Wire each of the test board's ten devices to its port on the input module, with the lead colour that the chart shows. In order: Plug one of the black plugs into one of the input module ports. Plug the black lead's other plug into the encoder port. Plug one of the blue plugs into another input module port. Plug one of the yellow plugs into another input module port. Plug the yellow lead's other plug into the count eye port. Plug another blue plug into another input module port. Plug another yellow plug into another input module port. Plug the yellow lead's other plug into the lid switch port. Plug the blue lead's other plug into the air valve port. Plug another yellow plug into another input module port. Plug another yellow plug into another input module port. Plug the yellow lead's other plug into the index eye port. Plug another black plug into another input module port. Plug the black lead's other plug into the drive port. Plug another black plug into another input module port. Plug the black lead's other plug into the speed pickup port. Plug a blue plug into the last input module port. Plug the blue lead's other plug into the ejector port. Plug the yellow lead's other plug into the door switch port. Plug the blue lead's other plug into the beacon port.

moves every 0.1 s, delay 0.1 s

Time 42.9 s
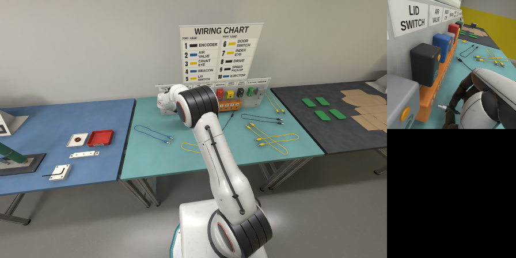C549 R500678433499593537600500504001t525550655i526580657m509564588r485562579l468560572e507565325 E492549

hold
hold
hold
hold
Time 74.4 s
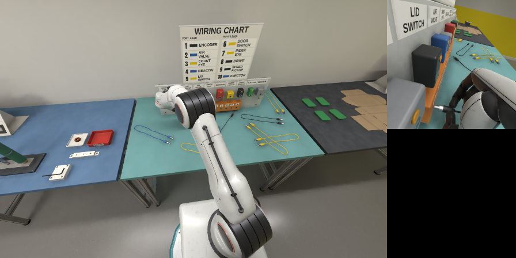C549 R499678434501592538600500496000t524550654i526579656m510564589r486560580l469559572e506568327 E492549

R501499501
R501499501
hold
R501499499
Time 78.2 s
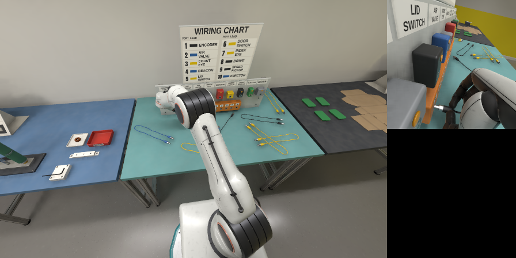C549 R499679434501592538600500496000t524551654i526579657m510564589r485561579l469559572e506568327 E492549

R501498498
R502497498
R502498498
hold
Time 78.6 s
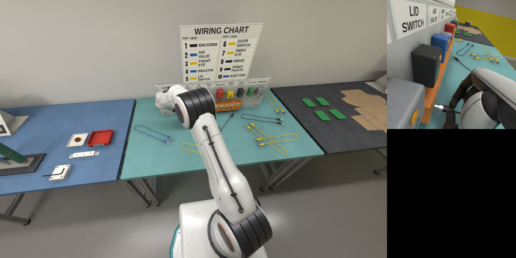C549 R499678433501592538600500496000t525551654i526579657m510564589r485561579l469559572e506567327 E492549

R501499500
R501499501
hold
R501499500
hold
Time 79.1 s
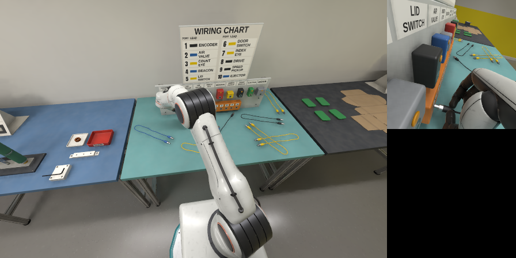C549 R499678434501592538600500496000t525551654i526579657m510564589r485561579l469559572e506568327 E492549

R501499500t502512495i502489493
hold
hold
R502500499
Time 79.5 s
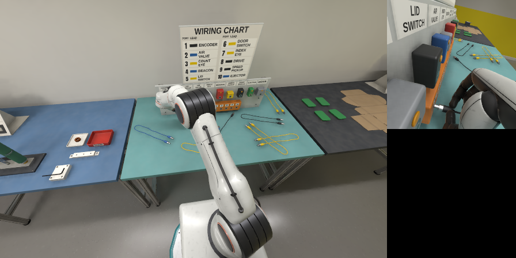C549 R499678434501592538600500496000t525551654i526579657m510564589r485561579l469559572e506568327 E492549

hold
R502500498
R502500497
hold
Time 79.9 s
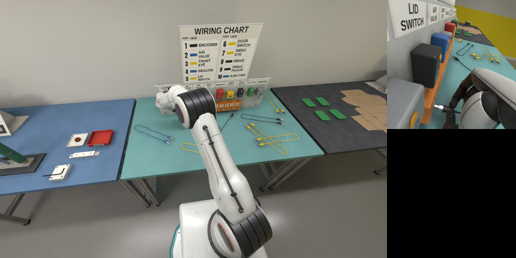C549 R499679434501592538600500496000t525551654i526579657m510564589r485561579l469559572e506567327 E492549

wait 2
R500499500
hold
R501500500
R501499501
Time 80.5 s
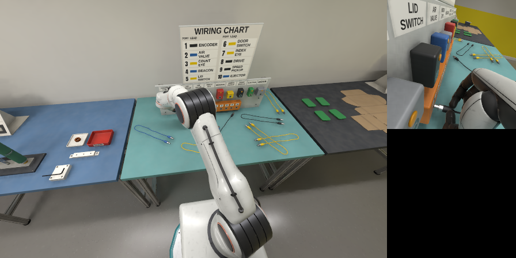C549 R499679434501592538600500496000t525551654i526579657m510564589r485561579l469559572e506568327 E492549

hold
R501499500
R501499500
hold
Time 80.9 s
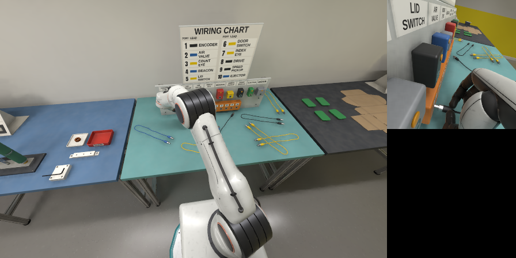C549 R499679434501592538600500496000t525551655i526579657m510564589r485561579l469559572e506568327 E492549

R501499500
R501499501
hold
R501499501
